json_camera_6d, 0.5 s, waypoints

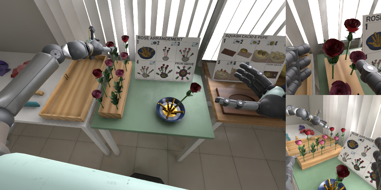R 288 -32 436, -73 -50 47, 67 -67 32, 126, tips 0 -75 145, 23 74 147, 0 74 147, -23 74 147. L -214 -273 755, 26 -40 88, 94 31 -13, 75, tips 0 47 145, 23 -45 146, 0 -45 147, -23 -45 146. Base. Camera 738, 0 -60 -80
{"right": {"position": [0.288, -0.032, 0.436], "rotation": [-0.148, -0.548, -0.823, 0.669, -0.668, 0.324], "gripper": 0.126, "thumb": [0.000, -0.075, 0.145], "index": [0.023, 0.074, 0.147], "middle": [0.000, 0.074, 0.147], "ring": [-0.023, 0.074, 0.147]}, "left": {"position": [-0.214, -0.273, 0.755], "rotation": [0.218, -0.863, -0.455, 0.942, 0.309, -0.135], "gripper": 0.075, "thumb": [0.000, 0.047, 0.145], "index": [0.023, -0.045, 0.146], "middle": [0.000, -0.045, 0.147], "ring": [-0.023, -0.045, 0.146]}, "base": [0.000, 0.000, 0.000]}

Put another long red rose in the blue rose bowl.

{"right": {"position": [0.288, -0.031, 0.436], "rotation": [-0.148, -0.547, -0.824, 0.669, -0.669, 0.324], "gripper": 0.126, "thumb": [0.000, -0.075, 0.145], "index": [0.023, 0.074, 0.147], "middle": [0.000, 0.074, 0.147], "ring": [-0.023, 0.074, 0.147]}, "left": {"position": [-0.220, -0.276, 0.757], "rotation": [0.211, -0.863, -0.460, 0.947, 0.297, -0.123], "gripper": 0.074, "thumb": [0.000, 0.047, 0.145], "index": [0.023, -0.045, 0.146], "middle": [0.000, -0.045, 0.147], "ring": [-0.023, -0.045, 0.146]}, "base": [0.000, 0.000, 0.000]}
